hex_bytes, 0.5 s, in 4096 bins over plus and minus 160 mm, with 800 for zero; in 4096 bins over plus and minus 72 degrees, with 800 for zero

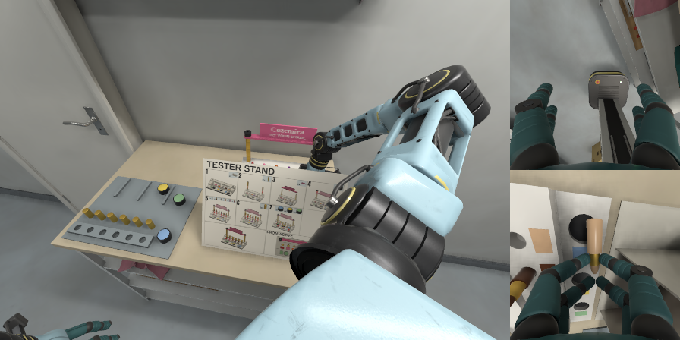R 186 598 482, -18 98 -12, -5 -13 -99, 10, tips 19 -13 131, 19 13 130, -19 9 129, -19 -8 129. L -351 546 13, 0 100 0, 64 0 77, 112, tips 19 66 131, 19 -66 131, -19 -66 131, -19 66 131. Base. Head -50 45. Camera 665, 0 70 71, 100 0 0

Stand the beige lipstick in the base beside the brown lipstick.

6DA81E7847B9750742FFF800800800800800800800800800800800800800800800800800800000800800800800800800800800800800800800800800800800800
